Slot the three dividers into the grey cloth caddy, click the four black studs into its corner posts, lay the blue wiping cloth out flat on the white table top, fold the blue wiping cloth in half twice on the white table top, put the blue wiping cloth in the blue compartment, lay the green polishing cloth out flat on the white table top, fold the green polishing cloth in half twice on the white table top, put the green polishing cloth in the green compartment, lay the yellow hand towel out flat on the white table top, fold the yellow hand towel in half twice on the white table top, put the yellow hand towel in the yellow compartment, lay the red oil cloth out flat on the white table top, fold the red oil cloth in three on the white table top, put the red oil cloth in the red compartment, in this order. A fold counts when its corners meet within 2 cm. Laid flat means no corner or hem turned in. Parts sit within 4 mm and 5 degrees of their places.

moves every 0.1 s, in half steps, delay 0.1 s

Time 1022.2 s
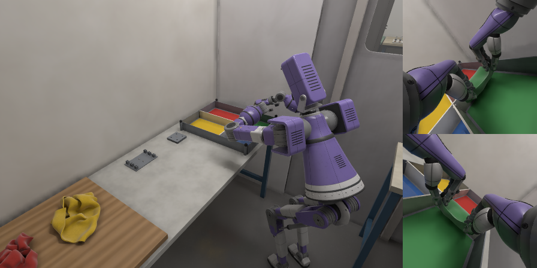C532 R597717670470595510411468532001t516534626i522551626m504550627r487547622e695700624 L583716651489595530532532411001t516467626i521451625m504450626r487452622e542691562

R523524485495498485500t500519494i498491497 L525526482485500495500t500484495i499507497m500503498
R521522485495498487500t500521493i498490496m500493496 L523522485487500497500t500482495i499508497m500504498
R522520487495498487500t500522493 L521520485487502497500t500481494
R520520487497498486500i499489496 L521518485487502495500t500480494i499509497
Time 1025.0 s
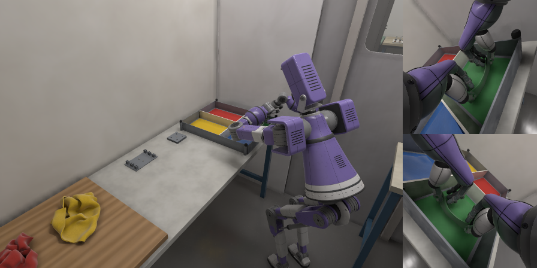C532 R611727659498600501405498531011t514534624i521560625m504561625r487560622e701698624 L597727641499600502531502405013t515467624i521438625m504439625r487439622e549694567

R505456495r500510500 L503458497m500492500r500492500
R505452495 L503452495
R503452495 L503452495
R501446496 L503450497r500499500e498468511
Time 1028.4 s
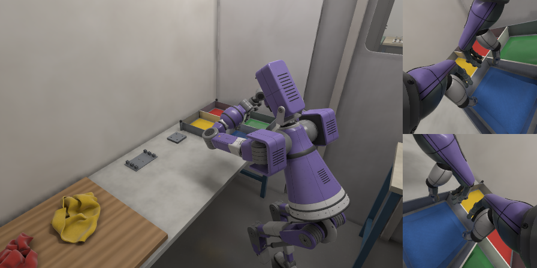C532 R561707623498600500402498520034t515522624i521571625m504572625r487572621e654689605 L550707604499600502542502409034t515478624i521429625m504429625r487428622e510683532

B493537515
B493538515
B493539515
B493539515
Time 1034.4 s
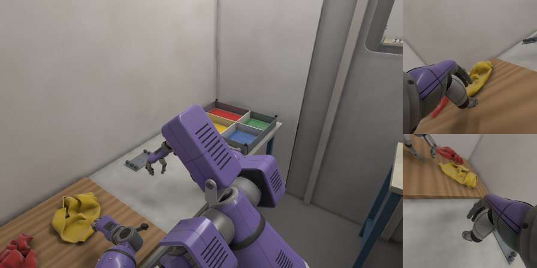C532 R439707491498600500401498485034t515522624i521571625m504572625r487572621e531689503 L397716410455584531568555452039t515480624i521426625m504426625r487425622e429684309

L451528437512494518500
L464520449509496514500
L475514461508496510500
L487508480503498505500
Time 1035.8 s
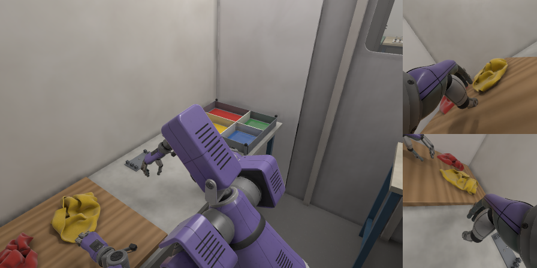C532 R433704484492600499402492481037t514521624i521573625m504573625r487573622e526689502 L388716397447576537563565456039t515480624i521426625m504426625r487425622e437674296

R439476436496486517500 L521436512493516487500
R445482445495488515500 L521434514497520486500
R450486450495490515500 L522428516501524485500
R455490457497492513500 L522430518503526485500
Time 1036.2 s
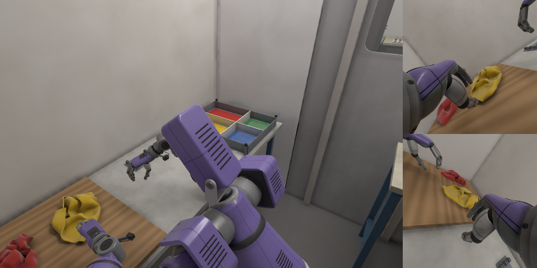C532 R420698471481598494406480472040t514519624i521574625m504574625r487575622e515691497 L393702400459583539562556445039t515480624i521426625m504426625r487425622e440667293

R458494458496492511500 L520428518504528483500
R460496460495490513500 L520428518506528482500
R461496462495490513500 L522428516509528484500
R461494462496492511500 L524432515507528484500
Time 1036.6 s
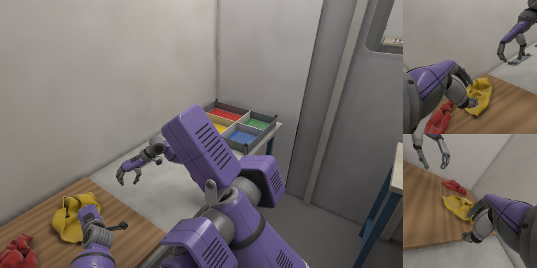C532 R410697461473596489411471466040t514519624i521574625m504574625r487575622e508692492 L398687404478585547556551435039t515480624i521426625m504426625r487425622e441664292

R461492462496492511500 L521434514507528484500
R468494468496492509500 L519446512505522487500
R479496478497494507500 L515462511504516489500
R490498490499498504500 L510482508501510494500
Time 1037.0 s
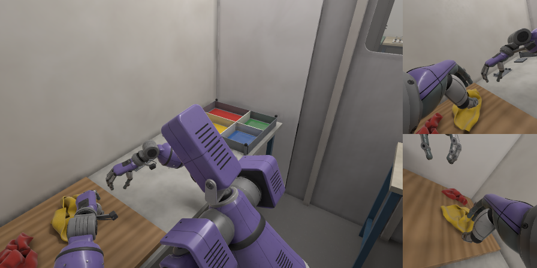C532 R402695453466593484415463462040t514519624i521574625m504574625r487575622e502693487 L403673407496584554548549427039t515480624i521426625m504426625r487425622e438666295

hold
L500500500
hold
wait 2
B504501500
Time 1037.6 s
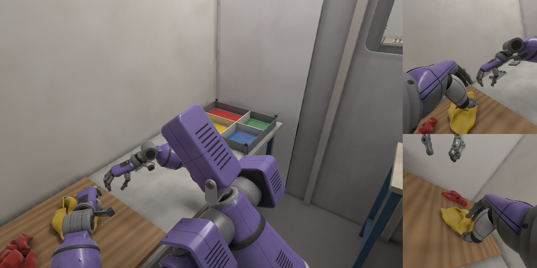C532 R401695452465592484417461461040t514519624i521574625m504574625r487575622e501694487 L405670408501584554546548425039t515480624i521426625m504426625r487425622e436667296

B514505500
B529510500
B543515499
B551518499
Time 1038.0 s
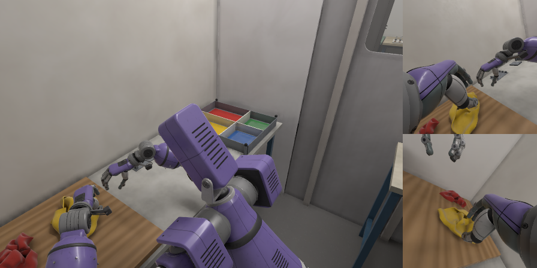C532 R396694453464592484417461461040t514519624i521574625m504574625r487575622e495694488 L400669409501584554546548425039t515480624i521426625m504426625r487425622e431667298

B553519499
B548517500
B540514500
B526509500
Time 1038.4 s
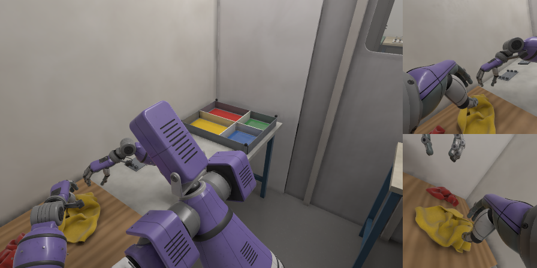C532 R372695461465592484416461461040t514519624i521574625m504574625r487575622e473694495 L376670417501584554546548425039t515480624i521426625m504426625r487425622e408667305

R506496499 B511504500
hold
hold
hold
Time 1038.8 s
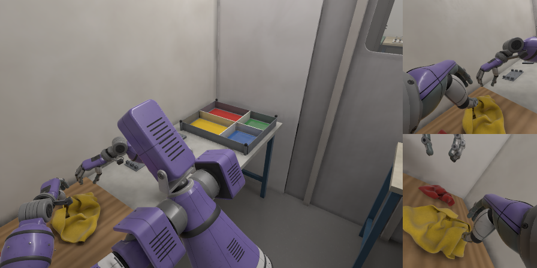C532 R365695463465592484416461461040t514519624i521574625m504574625r487575622e465694497 L369670419501584554546548425039t515480624i521426625m504426625r487425622e401667308

hold
hold
hold
R492508492497500507500
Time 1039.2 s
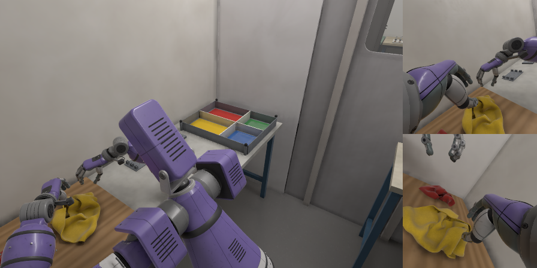C532 R366695463465592484416461461040t514519624i521574625m504574625r487575622e466694497 L369670419501584554546548425039t515480624i521426625m504426625r487425622e401667307

R478520484494502512500
R467530472492504518500
R459536462489504525500
R457540456490504527500
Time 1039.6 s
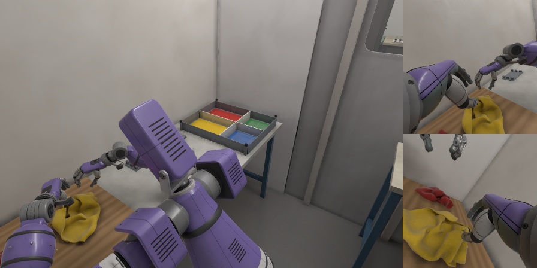C532 R361698459457588481419453464040t514519624i521574625m504574625r487575622e466699494 L369670419501584554546548425039t515480624i521426625m504426625r487425622e401667307

R457542454490504527500
R460542458488504527500
R459546464489504525500
R466542475494502518500
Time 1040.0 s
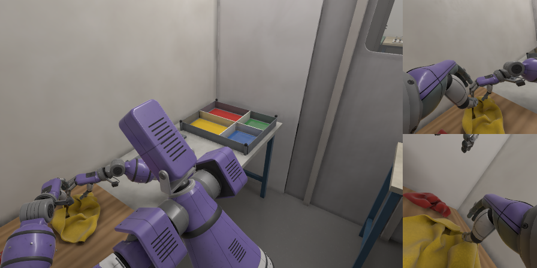C532 R351707449440576475430435471040t514519624i521574625m504574625r487575622e465710485 L369670419501584554546548425039t515480624i521426625m504426625r487425622e401667307

R471538482496500509500
R477534487
R481530490
R486524493
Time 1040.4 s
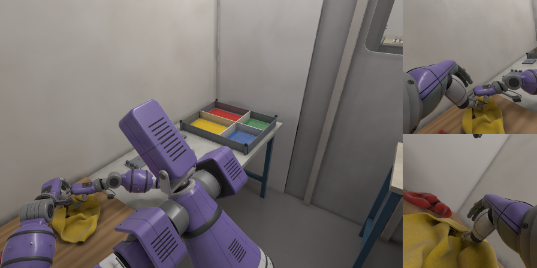C532 R344715445434570473435428474040t514519624i521574625m504574625r487575622e462713479 L369670419501584554546548425039t515480624i521426625m504426625r487425622e401667307

R489518496
R494510499
hold
R500500500
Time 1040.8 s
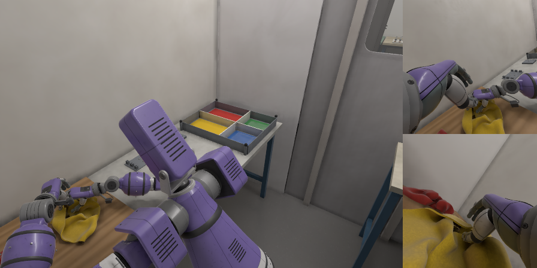C532 R342719444434570473435429474040t514519624i521574625m504574625r487575622e461713477 L369670419501584554546548425039t515480624i521426625m504426625r487425622e401667307

hold
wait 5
R497500497
R494500493
R490502492
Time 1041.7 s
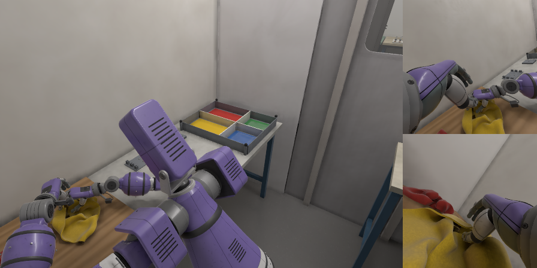C532 R342719444434570473435429474040t514519624i521574625m504574625r487575622e461713477 L369670419501584554546548425039t515480624i521426625m504426625r487425622e401667307

R488504492
R488504490
R488504490
R488502490
